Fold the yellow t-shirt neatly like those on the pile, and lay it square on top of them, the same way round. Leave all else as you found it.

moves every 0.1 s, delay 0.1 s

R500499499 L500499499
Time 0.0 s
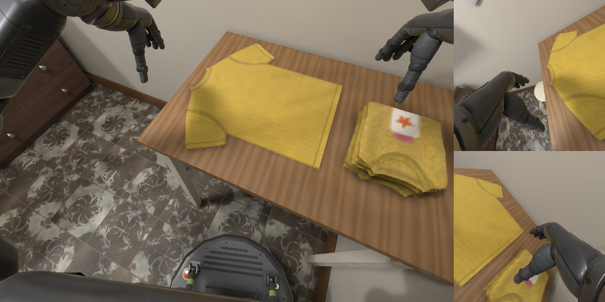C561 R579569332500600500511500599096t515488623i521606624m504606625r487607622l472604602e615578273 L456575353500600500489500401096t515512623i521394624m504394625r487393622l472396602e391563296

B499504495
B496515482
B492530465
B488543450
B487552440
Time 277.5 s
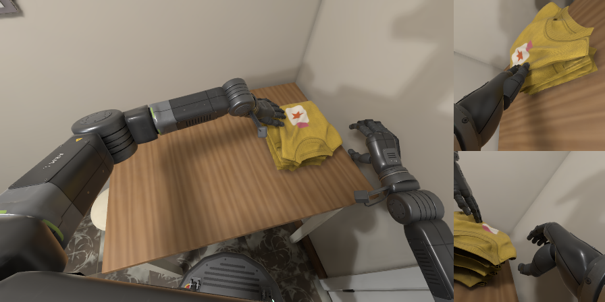C555 R593617344494561579494421561059t515509624i521584625m503584625r487584621l472586609e605615215 L526631368490598518412500452030t555396574i527357597m505346602r482355597l460378585e437582318

hold
L499500499
hold
L498500499
L497500499
L496499499
L495499499
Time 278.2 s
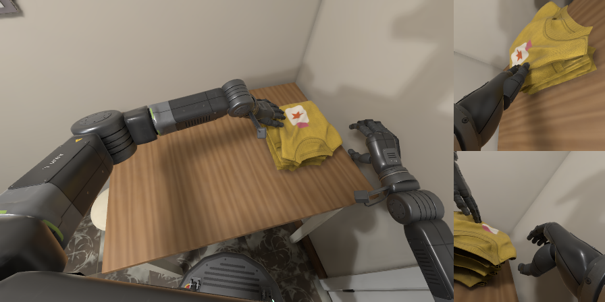C555 R593617344494561579494421561059t515509624i521584625m503584625r487584621l472586609e605615215 L525631368490598519412500452030t555396574i527357597m505346602r482355597l460378585e437582318

L495500499
L495500499
L495500499
L495500499
L495500498m499501500
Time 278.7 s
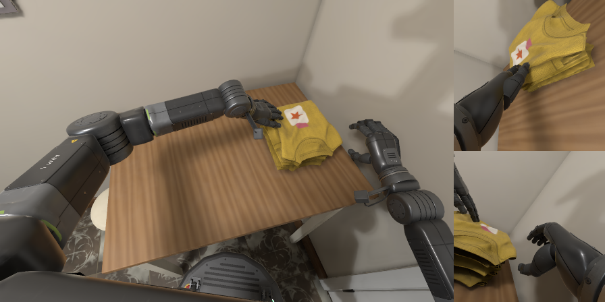C555 R593617344494561579494421561059t515509624i521584625m503584625r487584621l472586609e605615215 L523632368490598519412500452030t555396574i527357597m505346602r482355597l460378585e435582317

L495500498
L496500499
Lm500500501
hold
hold
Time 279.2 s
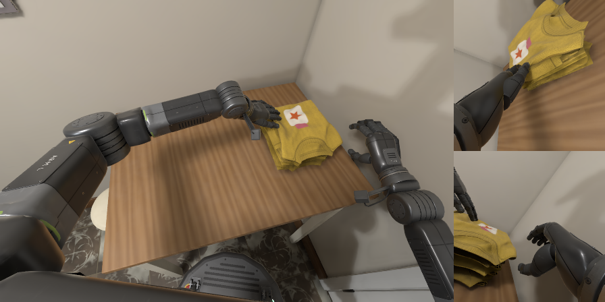C555 R593617344494561579494421561059t515509624i521584625m503584625r487584621l472586609e605615215 L522632367490598519412500452030t555396574i527356597m504346601r482355597l460378585e433582317

L499493500
L499486500
L499482500
L498482499499500500500
L495484496499499499500
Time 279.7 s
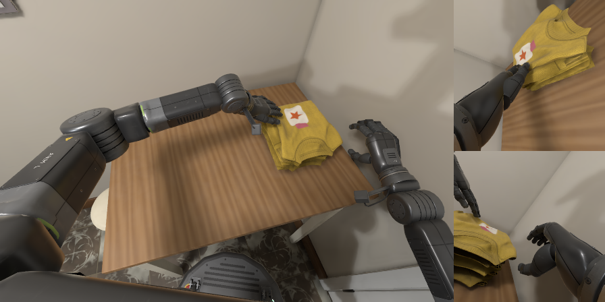C555 R593617344494561579494421561059t515509624i521584625m503584625r487584621l472586609e605615215 L522627368490598519412500452030t555396574i527357597m504347602r482355597l460378585e433580318

L492485493499498498500
L487485490499497497500
L483486487499497497500
L480489484499497497500
L480490483499497497500
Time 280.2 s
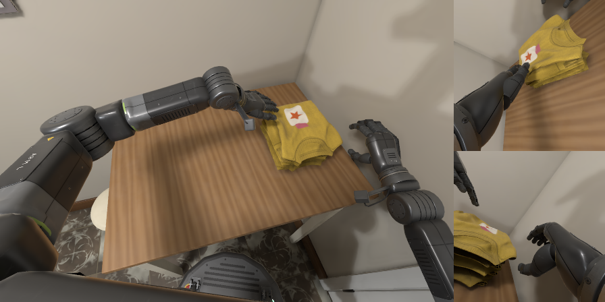C555 R593617344494561579494421561059t515509624i521584625m503584625r487584621l472586609e605615215 L516619362494598516415503448030t555396574i527357597m504347602r482355597l460378585e426579317

L481491483499497497500
L482492484499497498500
L482492484499496498500
L483493484499496498500
L483494484499497498500
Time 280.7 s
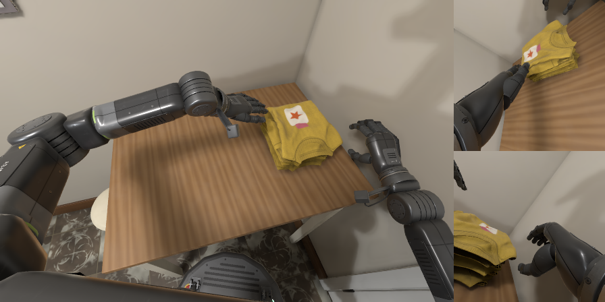C555 R593617344494561579494421561059t515509624i521584625m503584625r487584621l472586609e605615215 L506615353498599515419507442030t555396574i527357597m504347602r482355597l460378585e413579312

L483494485499497498500
L484495485499497498500e482496492
L486496485499497499500
L487497486499497499500
L487498488499498498500
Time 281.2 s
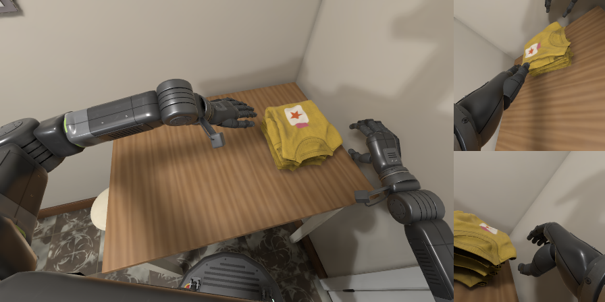C555 R593617344494561579494421561059t515509624i521584625m503584625r487584621l472586609e606615215 L498612345500599514422509438030t555396574i527357597m504347602r482355597l460378585e404578307

L488499489499498499500
L490499491500498499500
L495499495
hold
hold
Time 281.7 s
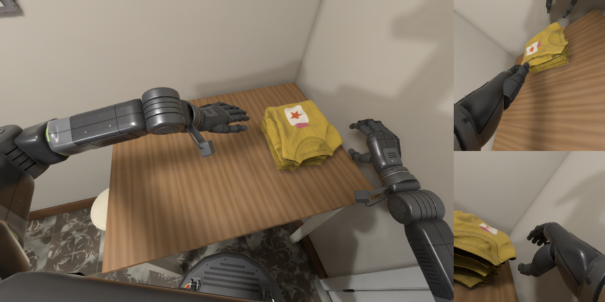C555 R593617344494561579494421561059t515509624i521584625m503584625r487584621l472586609e606615215 L494612341502599514425511435030t555396574i527357597m504347602r482355597l460378585e398578303

hold
hold
R499499496499500503500t500499500i500501500m501501500r500501500l500501500
R499498492499500506500t500498500i500503500m501503500r500503500l500503500
R499498490499500507500
R499498489499501508500t500498500m500502500
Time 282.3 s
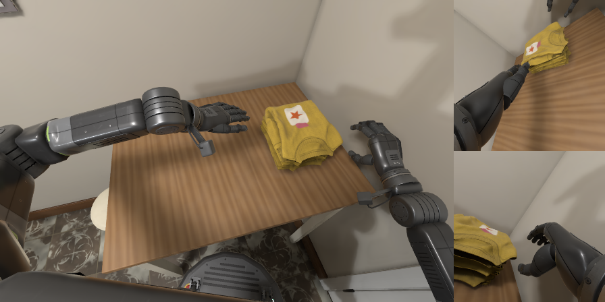C555 R593616342490561578499421562062t515508624i521586625m504586625r487586621l472589609e606615213 L494612341502599513425510435030t555396574i527357597m504347602r482355597l460378585e398578303

R498498488499501509500t500497500i500502500m500502500r500502500l500501500
R498499487499500510500
R498499486499500511500t500496500i500503500m500503500r500503500l500503499
R499499486499501511500t500498500
R499499486499501512500t500496500i500504500m500504500r500504500l500504498
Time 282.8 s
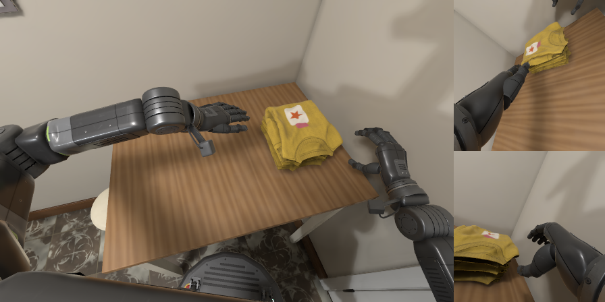C555 R592616335480560577514424563070t515504624i521589625m504589625r487590621l472591609e604614207 L494612341502599514425510435030t555396574i527357597m504347602r482355597l460378585e398578303

R499499486499500512500t500498500i500502500m500502500r500502500l500502499
R500500487499500513500t500496500i500504500m500504500r500504500l500504498
R500500488499501515500i500502500l500504498
R500500488498501516500t500495500i500504500m500505500r500505500l499506497
R500500488497501516500t500498500m500502500r500502500l499505498
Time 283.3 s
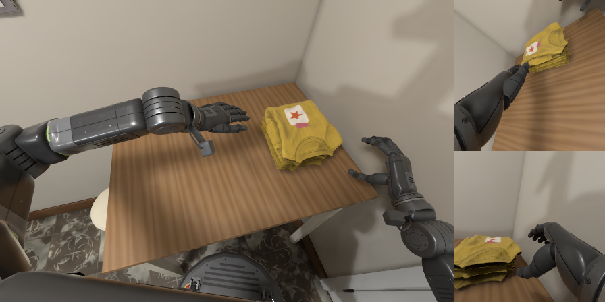C555 R591616328466555576534431564079t515499624i522594625m504594625r487595621l473592608e603611199 L494612341502599514425510435030t555396574i527357597m504347602r482355597l460378585e398578303

R500501489497502517500t500496500i499505500m500504500r500504500l499506497
R500501489498502517500i499503500l499505498
R500501490498501517500t500496500i500503500m500504500r500504500l499506497
R500501490497501517500i500502500
R501502491497501516500t500497500i500503500m500503500r500503500l500504498
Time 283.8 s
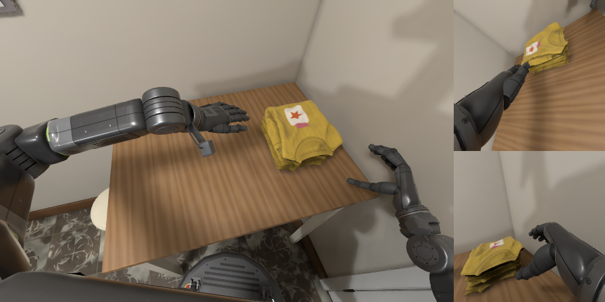C555 R591616321451545575555449566091t515493624i521600625m504600626r487600622l472598606e602609193 L494612341502599514425510435030t555396574i527357597m504347602r482355597l460378585e398578303

R500502492498501515500m500503500r500503500l500504498
R500502493498501514500t500497500i500502500m500503500r500503500l500505498
R500502493498501513500i500502500
R501502494498501512500t500498500i500502500m500503500r500502500l500502499
R501502495498501512500t501498499i500502499r500503500l499503498
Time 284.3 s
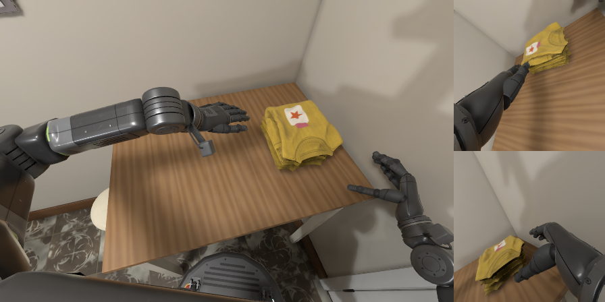C555 R591617317442533574568469567096t515490624i521603625m504603626r487604622l472601604e602605188 L494612341502599514425510435030t555396574i527357597m504347602r482355597l460378585e398578303

R500502496498501510500
R500501497498501508500m500501500
R500500499499501505500
hold
hold
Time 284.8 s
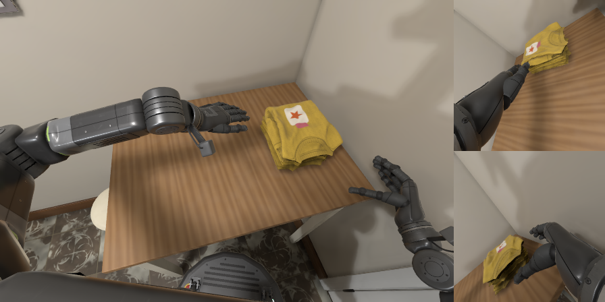C555 R591618315439527575573481566096t516488623i521606624m504606626r487607622l472601604e602603186 L494612341502599514425510435030t555396574i527357597m504347602r482355597l460378585e398578304

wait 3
R500500501
hold
R499499501
R499499501
hold
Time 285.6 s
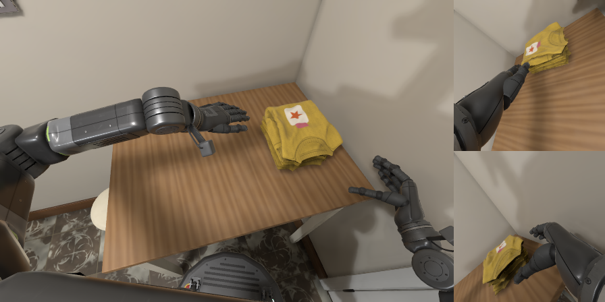C555 R591618315439526575573481566096t516488623i521606624m504606626r487607622l472601604e602604186 L494612341502599514425510435030t555396574i527357597m504347602r482355597l460378585e398578303

hold
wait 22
Rl500502499
hold
Rl500502499
hold
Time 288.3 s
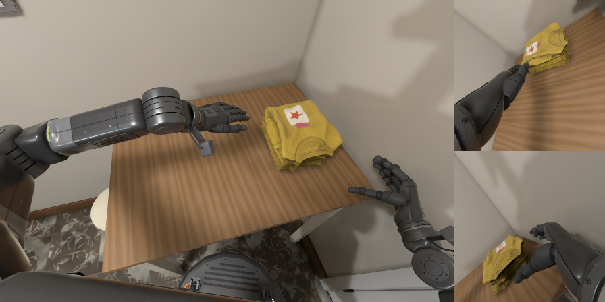C555 R591618315439526575573481566096t515488623i521606624m504606626r487607622l472604603e602604186 L494612341502599514425510435030t555396574i527357597m504347602r482355597l460378585e398578303

hold
hold
hold
hold
hold
